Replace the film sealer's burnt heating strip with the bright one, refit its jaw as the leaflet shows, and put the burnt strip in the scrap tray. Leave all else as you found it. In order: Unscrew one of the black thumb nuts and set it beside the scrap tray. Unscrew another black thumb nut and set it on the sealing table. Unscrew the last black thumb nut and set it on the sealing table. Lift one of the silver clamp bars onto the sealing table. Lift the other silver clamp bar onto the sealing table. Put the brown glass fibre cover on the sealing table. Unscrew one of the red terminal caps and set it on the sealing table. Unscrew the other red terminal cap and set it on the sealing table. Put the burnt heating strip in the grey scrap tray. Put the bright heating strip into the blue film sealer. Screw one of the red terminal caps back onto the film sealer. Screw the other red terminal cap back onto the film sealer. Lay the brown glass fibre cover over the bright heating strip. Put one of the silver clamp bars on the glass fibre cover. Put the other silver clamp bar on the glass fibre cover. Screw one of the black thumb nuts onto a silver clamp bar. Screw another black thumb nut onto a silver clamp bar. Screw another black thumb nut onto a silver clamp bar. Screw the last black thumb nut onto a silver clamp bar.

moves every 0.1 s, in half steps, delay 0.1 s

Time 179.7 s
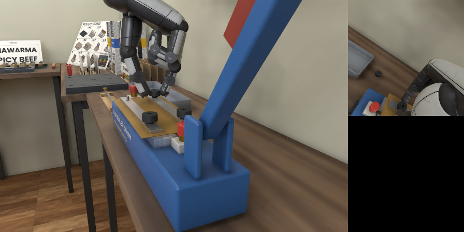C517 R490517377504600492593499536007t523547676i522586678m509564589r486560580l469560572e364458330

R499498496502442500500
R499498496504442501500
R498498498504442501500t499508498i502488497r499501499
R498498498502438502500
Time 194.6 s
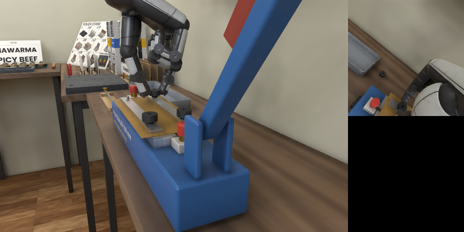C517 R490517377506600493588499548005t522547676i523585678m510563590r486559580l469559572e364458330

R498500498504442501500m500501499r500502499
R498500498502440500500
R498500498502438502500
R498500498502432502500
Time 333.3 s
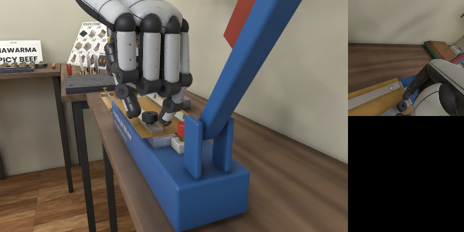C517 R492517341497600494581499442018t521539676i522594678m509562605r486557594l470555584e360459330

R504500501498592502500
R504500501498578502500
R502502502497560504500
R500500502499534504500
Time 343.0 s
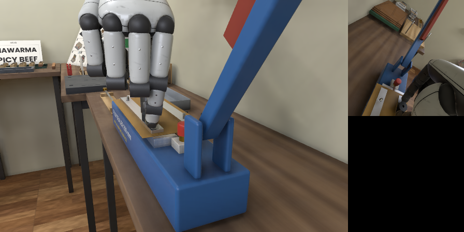C517 R494517341493600497523498403008t521546677i522587679m509562605r486557594l469555585e383459336

R498500500500498500500t500501499i500497499
R498500500500484500500t501505498i501494498m500500498r500500498l501501498
R498500500500464500500t501509497i502490497m500499495r500500496l501501496
R498500500500438500500t501510497i502489496r500500496
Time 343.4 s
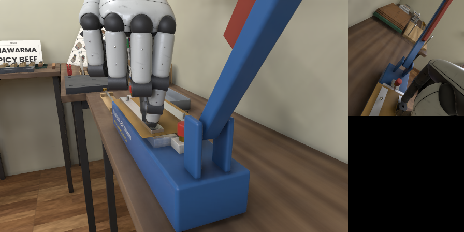C517 R494517341493600496531498405006t522547676i522586678m509562604r486557593l470556583e381459336

R498500500500418500500m500500495r500500496l501501496
R498500500502408498500i501490497m500500495r500500496l501501496
R498500502503410496500r500500496
R496498501503422496500t500510498m500500496r500501496l500501497
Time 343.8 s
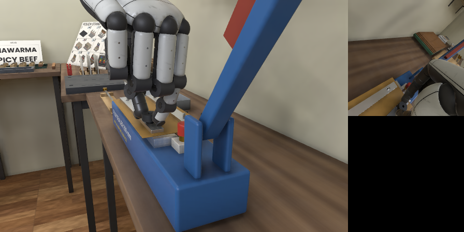C517 R493517341495600492580499440005t522547676i522585678m509562598r486557587l470557578e366458331

R496498501503434496500m500500496r500501496l500501497
R498498500503438496500
R498498500502442498500t501508498m500500496r499501497l500501497
R498500500502444498500
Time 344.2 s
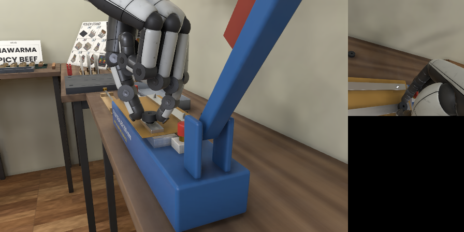C517 R491517341499600491598499481004t521548676i522586678m509562594r487558583l470558575e357459331

R498500500502446498500i502488497m500501497r499502498
R498498498502446498500
R498500498502444498500
R498500498504444501500m500501499r500502498l500501499
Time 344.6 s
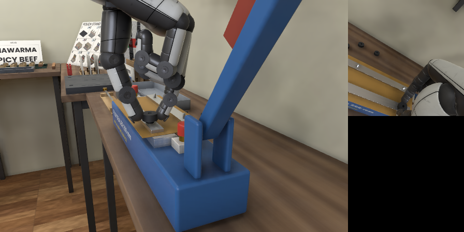C517 R491517340504600492596499527005t522548676i522586679m509563590r486559581l469559573e358459333

R500498500504442501500
R500500500502440500500
R498500500502434500500
R498500498502428502500
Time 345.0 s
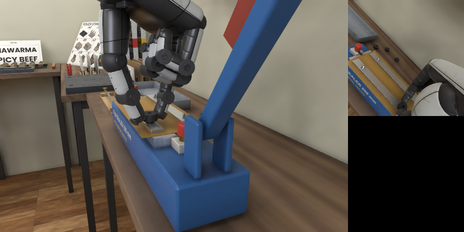C517 R490517339507600494575498566006t521548677i522585679m509564589r486561579l469560572e367458333

R498500498502422502500
R498500500501418504500
R500500500501414504500
R500500500501416504500
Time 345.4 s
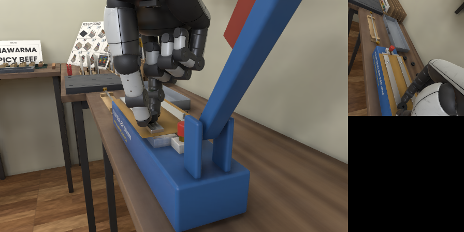C517 R490517338510600499525499597006t521548677i522585679m509564589r486561579l469560572e384459330

R500500498501430504500
R502500498501448506500
R500500500499472506500
R500500500
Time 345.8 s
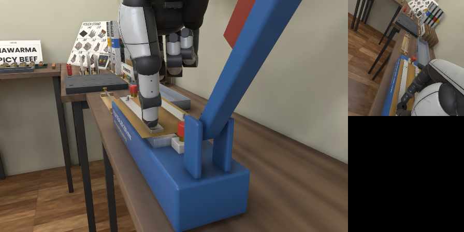C517 R491517337509600504478498598006t522547677i522585679m509564589r486561579l469560572e401463327

hold
hold
hold
Rt500507498i501492498
Rt500502499i500497499
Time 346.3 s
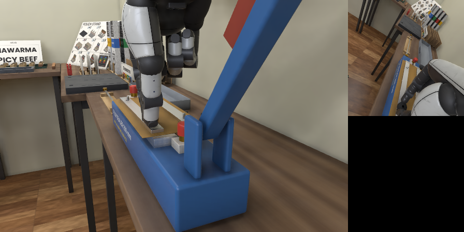C517 R491517337507600503477498597006t522547677i522585679m509564589r486561579l469560572e403464326

Rt500499500i500501500
Rt500499500i500501500
Rt500498500i500502500
Rt500498500i500502500
Rt500495500i499506499m500499502r500499502l500499502
Rt500494500i499507499m500500503l501496504
Ri499505500m500498510r500497509l500498506
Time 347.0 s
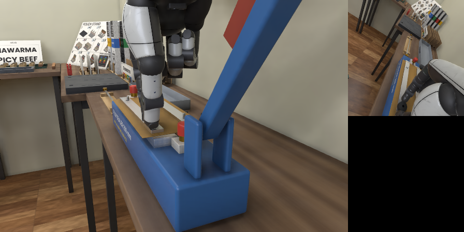C517 R491517337507600503477498597012t522543677i522589678m509564589r486561580l469560572e404464326

Rm500499506r500498506l501498508
Rm499499510l501499506
Rt499500500m499500507r500500503l501499505
R498498500500504498500m499500506
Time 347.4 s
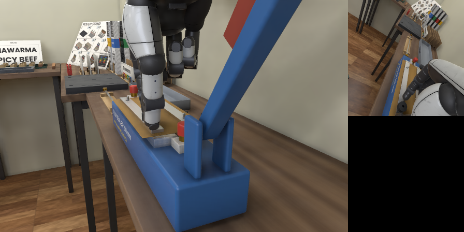C517 R491517337507600503477498597018t522539677i521595678m509562599r486558587l469556581e404464326

R498498500500520498500m500501503r500500503
R498498500500540500500r500500503l501500501
R498498500500562500500r500500503
R498498500500578498500r500500503
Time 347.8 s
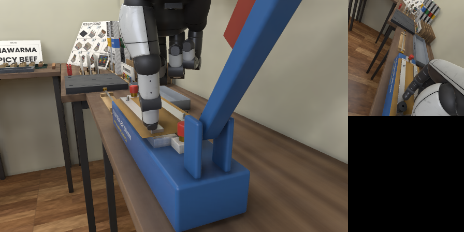C517 R491517337507600502492499600018t521539677i521595678m509562605r486558591l470556584e399463327

R496498499501586496500i500499500
R496496499501586496500
R496496499499582496500
R496496501499574496500
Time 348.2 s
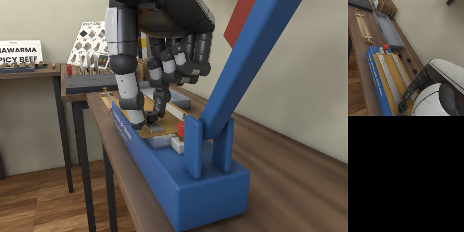C517 R490517338505600498550499586018t521539677i522594678m509562605r486558594l470556584e381458330

R496496501499570494500
R498498502499564494500
R498498500497560495500
R500498500498556498500
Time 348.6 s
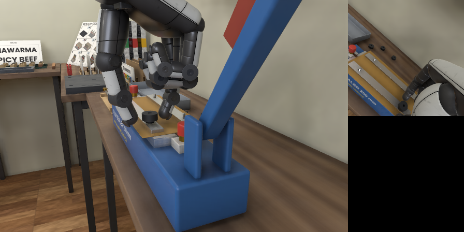C517 R490517340504600495587499549018t521539677i522594678m509562605r486558594l470556584e364458334

R500498502498556498500
R500498502498554498500
R500496502498554498500
R502496500498556500500
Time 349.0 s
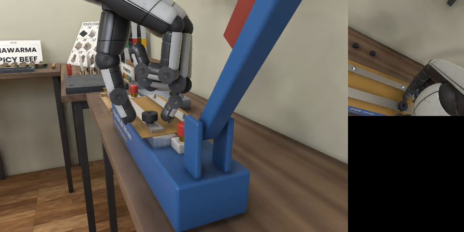C517 R491517340502600493600499509018t521539677i522594678m509562605r486558594l470556584e357459333

R500498500498558500500
R500500500496558499500
R500498500496562501500
R502498500498574502500
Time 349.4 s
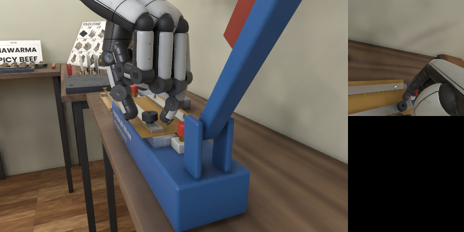C517 R491517341499600493594498467018t521539677i522594678m509562605r486558594l470556584e357459330

R502498500498584502500
R502498500498590502500
R502498500498588502500
R502502502497570504500
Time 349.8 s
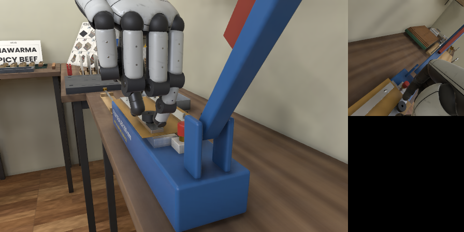C517 R493517341496600495558498419018t521539677i522594678m509562605r486558594l470556584e370458332

R502502502497550504500
R502502500499526504500
R500500500
hold
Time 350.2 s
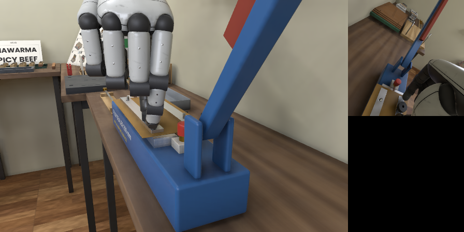C517 R494517341494600497523498403018t521539677i522594678m509562605r486558594l470556584e382459336

hold
R498500500500500500500t500503500i500495500
Rt500505500i500494500
Rt500505500i500493500
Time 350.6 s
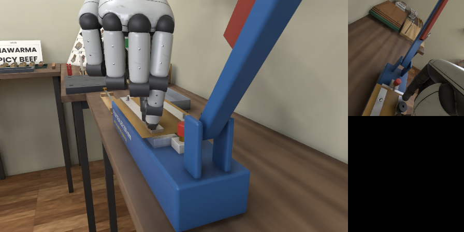C517 R494517341493600497523498403015t521541677i522591679m509562605r486558594l470556584e383459336

Rt500504500i500493500
Rt500504500i501493500
Rt500504500i500498499
Rt500500499i501496499
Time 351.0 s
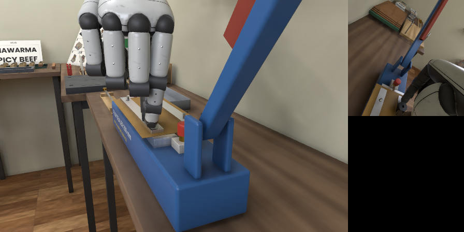C517 R494517340493600496523498403007t521546677i522586679m509562605r486558594l470556584e383459336

Rt500503499i501492498m500500499r500500499
Rt501507498i502488497m500499495r500500496l500500497
Rt501510498i502486496l501500496
R500498502500496500500m500500495r500500496
R500498502500478500500m500500495r500500496l501501496
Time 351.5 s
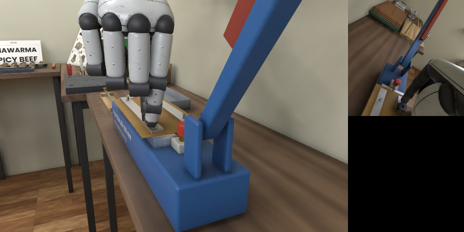C517 R494517340493600496523498403005t522547676i522584679m509562601r486557590l470556581e383459336

R500500500500458500500r500500496
R498500500500434500500m500500496r500501496l500501497
R498500500502416498500m500500496r500501496l500501497
R496500501502408498500
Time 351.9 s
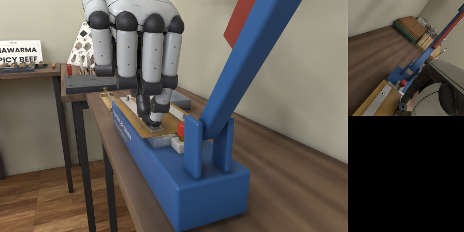C517 R493517341493600493557498418005t521547677i522584679m509562596r486558585l470557577e375458334

R496500501502412498500m500500496r499501496l500501497
R496500501503424496500
R496500499503434496500m500501497r499501497l500501498
R496500499503440496500
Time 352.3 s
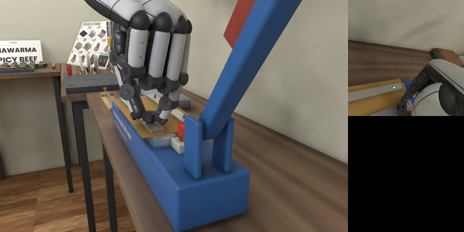C517 R492517341497600491594499466005t522547677i522585679m509563591r486559581l470558573e360459330

R496500499502442498500m500501498r500502499l500501499
R496500499502446498500
R496500499502446498500
R496500497502446498500
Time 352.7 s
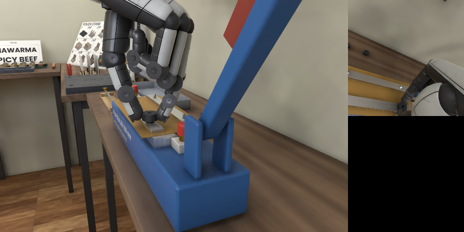C517 R491517341502600491600499509006t522547676i522585679m509564589r486560580l469560572e357459332

R498500498502444498500
R498500500502444500500
R498500498502442500500
R496500497502438500500
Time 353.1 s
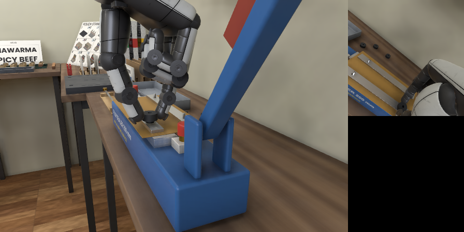C517 R491517340506600493587499549006t521547676i522585679m509564589r486560580l469560572e362458334

R496500497502434500500
R498500498502428502500
R498500498501422504500
R498500498501416504500
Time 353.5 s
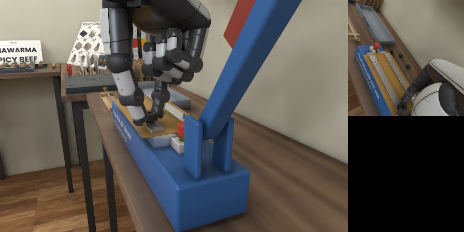C517 R490517339509600496551498586006t521547676i522585679m509564589r486560580l469560572e375458332

R496500497501414504500
R498500498501416504500
R498500498501432504500
R498500498501454504500
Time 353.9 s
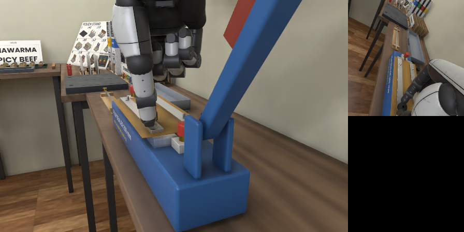C517 R491517337510600502493498600006t521547676i522585679m509564589r486560580l469560572e395461327

R498500498499476504500
hold
hold
R498500498500500502500t501506499i501491498
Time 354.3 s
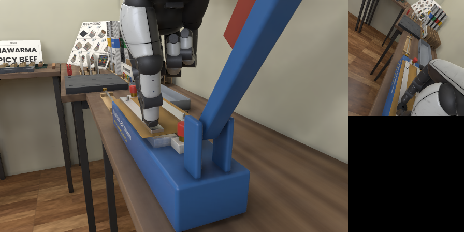C517 R491517337508600504477498597006t521547676i522585679m509564589r486560580l469560572e402464327

Rt500501500i500498500
Rt500499500i500501500
Rt500499500i500501500
Rt500498499i500502499
R498500500t500497500
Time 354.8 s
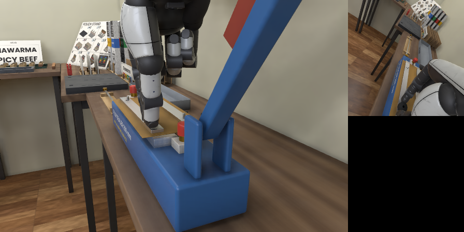C517 R491517337507600504477498597008t521546677i522587679m509564589r486560580l469560572e403464326

Rt500493500i499508499m500500503r500499502l500499502
Ri499510499m500496506r500498506l500499504
Ri499506499m500500507r500499505l500498505
Ri500501500m500500505r500498509l501497508
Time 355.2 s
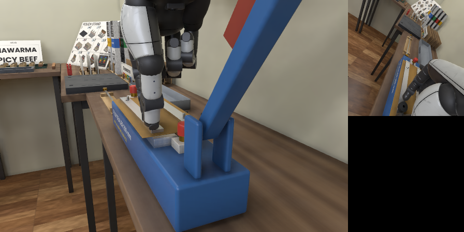C517 R491517337507600504477498597018t521539677i521596678m510561594r486559584l469558575e403464326

Ri500498500m499503507l501498506
Rr500499506l500501504
R500498500500506500500m500500503r500500503l501500502
R500498500500522500500m500500503
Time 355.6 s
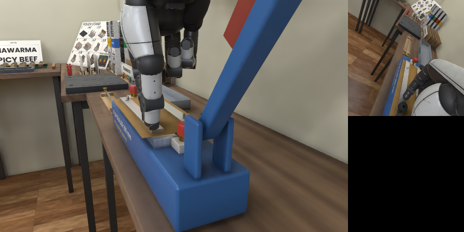C517 R491517337507600503478498597020t521538677i521595678m509564601r486557592l469557583e403464326

R498498500500544500500l501499501
R498498500500568498500m500500503l500499501
R498496500500582498500m500499502
R496496499501586496500
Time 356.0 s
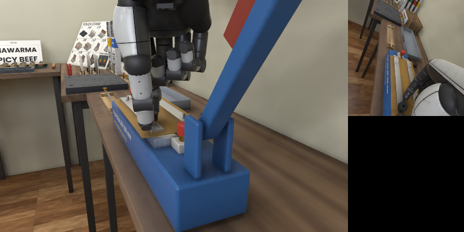C517 R491517338507600501508499600019t521538677i521595678m509563603r486557593l470556584e394461327

R496496499499584496500m500499501
R498496502499580496500
R500496502499574494500
R498498502499568494500
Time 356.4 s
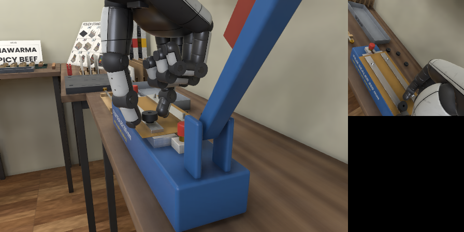C517 R490517339505600496565500576018t521538677i521595678m509562605r486557593l470555584e375458332

R498498502499562496500
R498498500498558498500
R498498500498556498500
R500498500498554498500
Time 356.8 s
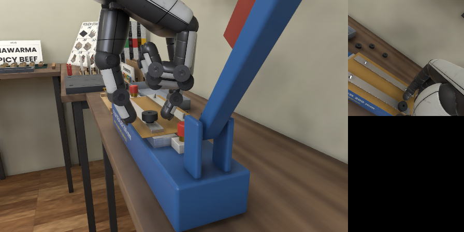C517 R490517340503600494593499537018t521538677i521595678m509562605r486557593l470555584e362458334

R500498502496554497500
R500498502496554497500
R502498500498556498500
R502498500498558500500
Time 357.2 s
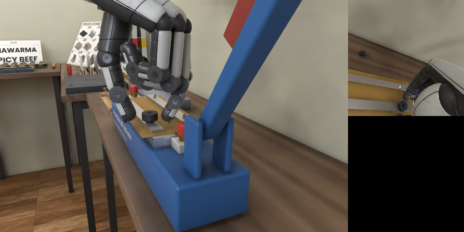C517 R491517341501600493600499492018t521538677i521595678m509562605r486557593l470555584e356459332

R500500502498558500500
R500498502498564500500
R500498500498576502500
R502500500498586502500
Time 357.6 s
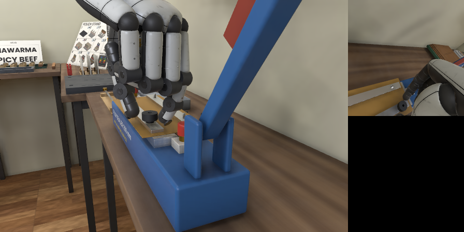C517 R492517341498600494585498447018t521538677i521595678m509562605r486557593l470555584e359459330

R502500500498592502500
R502500500497584504500
R500500500497566504500
R500502500497544504500
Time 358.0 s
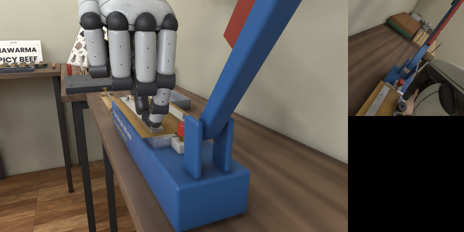C517 R493517341495600496537498407018t521538677i521595678m509562605r486557593l470555584e375458334

R500500500499522504500
hold
hold
R498500500
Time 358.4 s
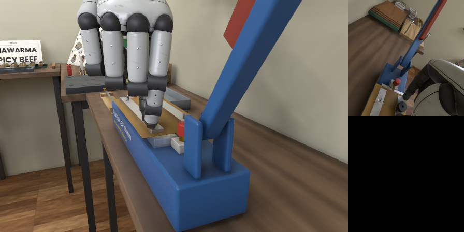C517 R494517340493600497523498403018t521538677i521595678m509562605r486557593l470555584e383459336

Rt501504500i500496500
Rt501505500
Ri500496500
Rt500504500i500496500
Rt500504500i500496500
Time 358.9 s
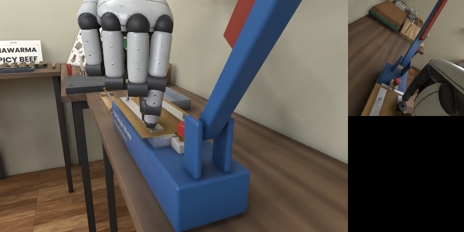C517 R494517341493600497523498403012t521543676i522591678m509562605r486557593l470555584e383459336

Rt500504500i501495500
Rt500504500i501495500
Rt500499500i501495500
Rt500503499i500497499
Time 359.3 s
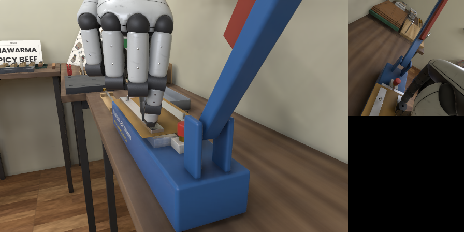C517 R494517341493600497523498403006t522546677i522587678m509562605r486557593l470555584e383459336

Rt500507498i500494498m500500497r500500497l501501497
Rt501511497i501492497m500499495r500500496l501501496
Rm500500495r500500496
R500498500500492500500t501510497i502491497m500500495r500500496l501501496
R500500500500476500500m500500495r500500496
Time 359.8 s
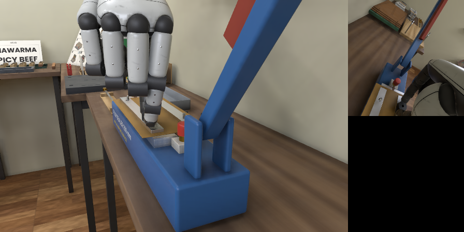C517 R494517340493600497523498403005t522547676i522585678m509561601r486557590l470556581e383459336

R500500500500452500500m500500496r500501496l500501497
R498498498500430498500m500500496r500501496l500501497
R498498498502414498500t501509498m500500496r500501496l500501497
R498498498502410498500m500500496r499501496l500501497
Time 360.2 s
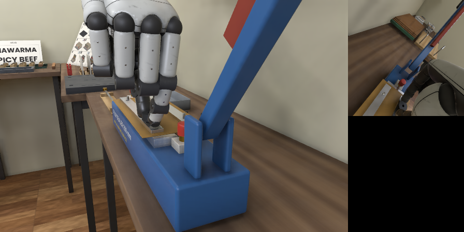C517 R493517341493600494554498416005t521548676i523585678m510562595r486558585l470558576e373458333

R498498500503414496500m500501496l500501497
R498500500503426496500r499502498
R498500500503436496500t501509498m500502498l500501499
R498500500503440496500
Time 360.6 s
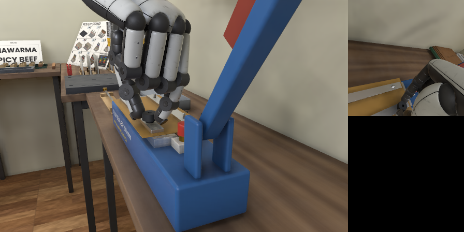C517 R492517341497600491593500463005t521548676i523586678m510563590r486559581l469559573e359459330

R498500500503444496500r500502499
R498500500502446498500
R498500500502446498500
R498500500502444498500
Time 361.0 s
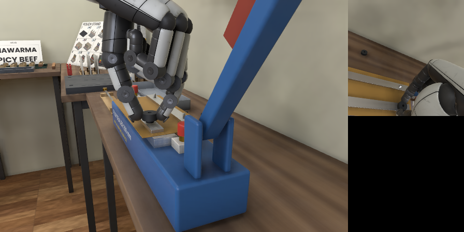C517 R491517340501600491600499506005t521549676i523586678m510564589r486561580l469560572e357459332

R498500500502444500500
R498500500502444500500
R498498500504442501500
R500498500504438501500
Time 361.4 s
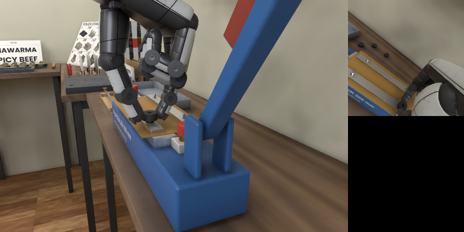C517 R490517340506600492589499546005t521549676i523586678m510564589r486561580l469560572e362458334

R500500500502434502500
R500500500502428502500
R500500498502420502500
R500500498502416502500
